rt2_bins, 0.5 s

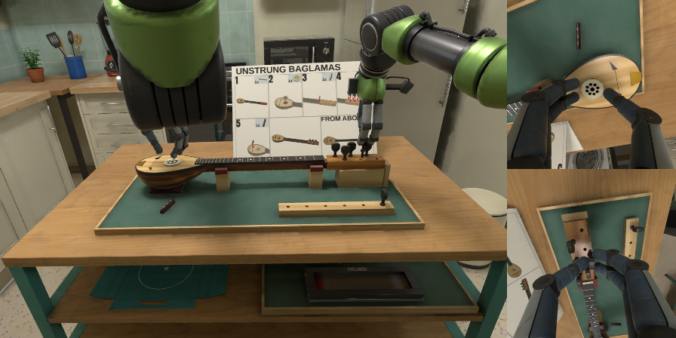R 597 -52 1021, -6 1 -100, -100 2 6, 3, tips 0 -11 144, 12 10 145, -12 9 146. L 599 410 1005, 0 0 -100, 35 94 0, 34, tips 0 26 145, 12 -25 146, -12 -25 147. Base. Camera -102 162 1289, 90 6 -44, 4 -100 -5

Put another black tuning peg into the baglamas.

0 133 128 127 128 127 148 255 128 128 128 128 128 128 128 128 128 128 128 128 128 128 128 187 128 128 128 128 128 128 128 128 128 128 128 128
